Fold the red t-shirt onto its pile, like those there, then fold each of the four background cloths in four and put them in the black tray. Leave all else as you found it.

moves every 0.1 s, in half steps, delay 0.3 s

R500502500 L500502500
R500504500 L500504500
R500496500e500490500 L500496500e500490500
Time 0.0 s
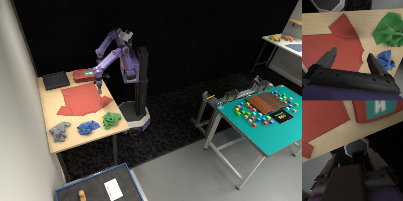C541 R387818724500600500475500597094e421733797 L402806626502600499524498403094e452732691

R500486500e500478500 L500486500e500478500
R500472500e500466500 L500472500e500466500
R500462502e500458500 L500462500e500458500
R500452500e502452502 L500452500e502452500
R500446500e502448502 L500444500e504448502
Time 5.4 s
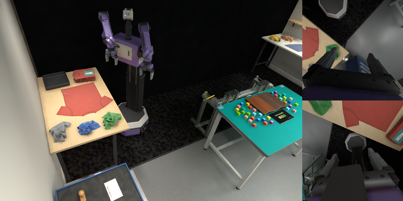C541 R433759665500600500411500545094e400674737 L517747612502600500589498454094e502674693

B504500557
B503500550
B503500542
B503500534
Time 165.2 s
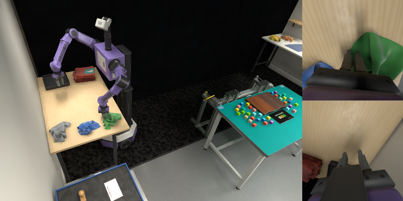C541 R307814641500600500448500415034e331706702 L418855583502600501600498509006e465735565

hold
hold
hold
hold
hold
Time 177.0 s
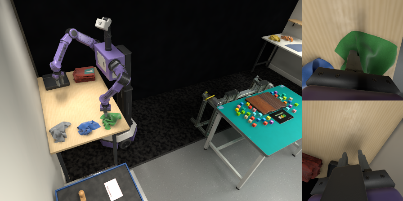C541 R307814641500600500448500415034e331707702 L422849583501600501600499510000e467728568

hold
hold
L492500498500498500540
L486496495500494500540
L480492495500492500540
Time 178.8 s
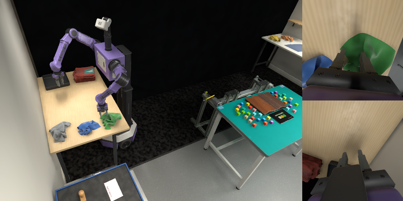C541 R307814641500600500448500415034e331706702 L417850583509600504596490526046e464733565

L500522502
hold
hold
hold
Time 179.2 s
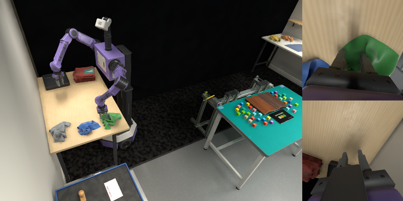C541 R307814641500600500448500415034e331706702 L417854583509599504595490528045e463737564

L502514500502500498497
hold
L502514500502500498497
hold
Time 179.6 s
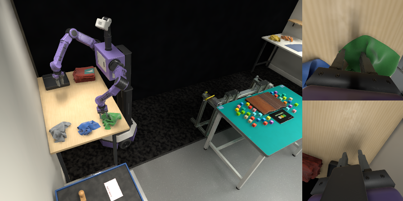C541 R307814641500600500448500415034e331706702 L417855583508600504595491529045e463738564

L504514500502502496497
hold
L506514500502500496497
hold
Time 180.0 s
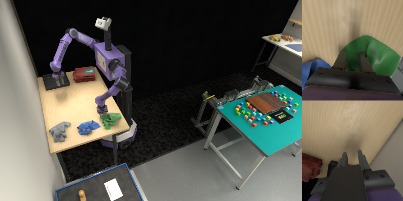C541 R307814641500600500448500415034e331706702 L417855583508600504595491529037e463738564

L506514500502500498497
hold
L506514500500500498497
hold
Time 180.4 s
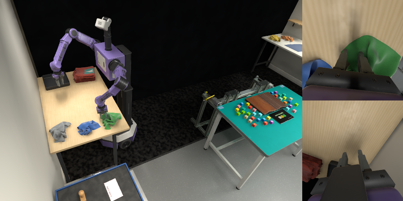C541 R307814641500600500448500415034e331706702 L417855583508600504595491528031e463738564

L506512500500500496497
L506512500502500496500
L506512500502500496497
hold
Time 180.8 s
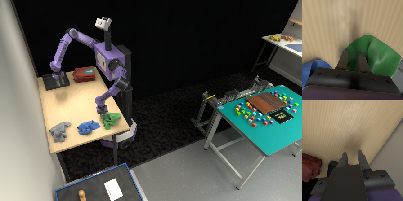C541 R307814641500600500448500415034e331706702 L417855583508600504596491528025e463738564

L506512500500500498497
hold
L506512500502500498497
hold
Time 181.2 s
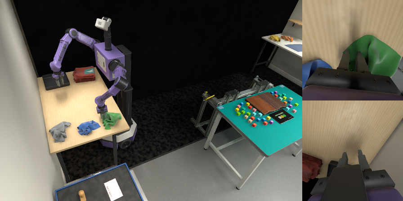C541 R307814641500600500448500415034e331706702 L417855583509600504595491528020e463738564

L506512500502500498497
hold
L504512500500500498497
hold
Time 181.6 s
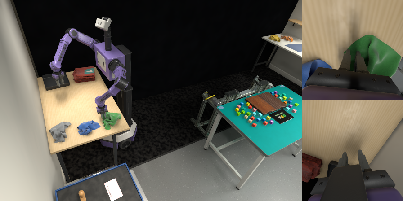C541 R307814641500600500448500415034e331706702 L417855583508600504595491528014e463738564

L504512500500500498497
hold
L504512500500500498497
hold
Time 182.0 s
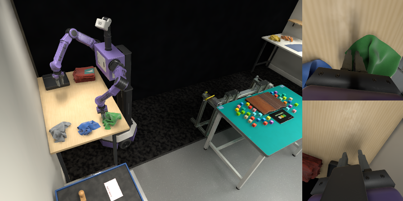C541 R307814641500600500448500415034e331706702 L417855583509600504595491528007e463738564

hold
hold
hold
hold
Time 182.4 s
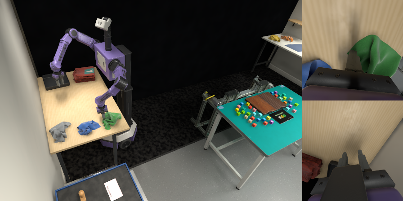C541 R307814641500600500448500415034e331706702 L417855583509600504595490528000e463738564

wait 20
L504500500502500498540
L504488502502500496540
L504472504502500496540
L506460508502500494519
L507456512502498492500
L511456517502496492500
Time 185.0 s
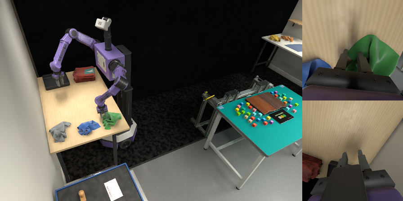C541 R307814641500600500448500415034e331706702 L417852583510599505595489528040e463736565

L517464521502492492500
L525472525504488490500
L528484531504488490500
L530494536504490490500
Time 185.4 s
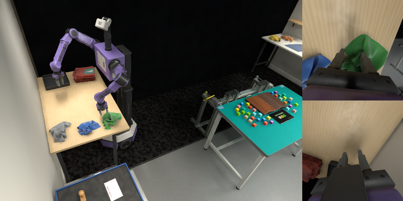C541 R307814641500600500448500415034e331706702 L419844586514599506594485530050e465729567

L528502531502492492500
L525506525
L515506513
hold
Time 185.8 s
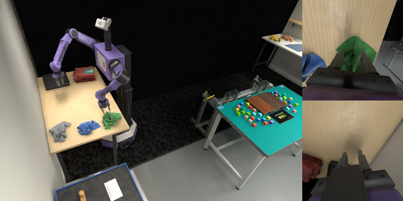C541 R307814641500600500448500415034e331706702 L424841591519598510591479536050e466726568

L502506502
hold
hold
L500522502
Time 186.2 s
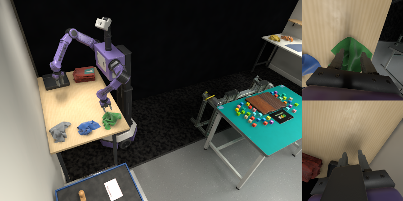C541 R307814641500600500448500415034e331706702 L426841593520598510590478537050e466725568

L500538506
L500548510500500502500e499550484
L498550510
L496552510
L495550512
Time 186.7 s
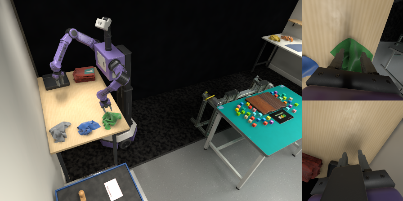C541 R307814641500600500448500415034e331706702 L426845594520597510590478537050e465730566

L498536508498500502500
hold
hold
L500506502
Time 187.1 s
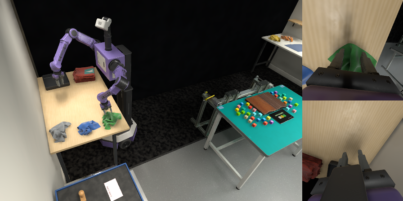C541 R307814641500600500448500415034e331706702 L426853596519598510590478537050e464738564

hold
hold
L500506500502500500492
hold
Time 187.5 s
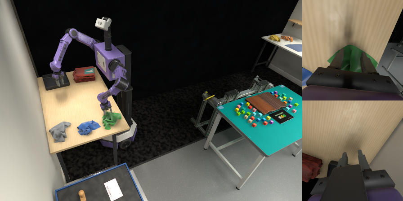C541 R307814641500600500448500415034e331706702 L426853596519598509591479537050e464739564

hold
L500506500500500500492
hold
L500506500498500500492
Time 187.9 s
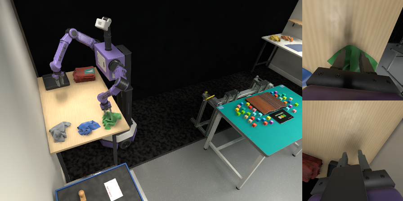C541 R307814641500600500448500415034e331706702 L426853596518598510591479537042e464739564

hold
L500506500500500500492
hold
L500506500500500500492
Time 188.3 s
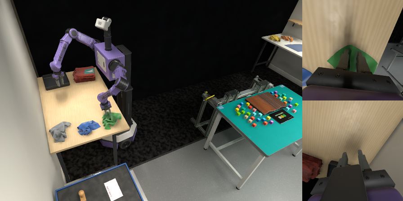C541 R307814641500600500448500415034e331706702 L426853596518598509591479537026e464739564

hold
L500506500500500500495
hold
L500506500500500500497
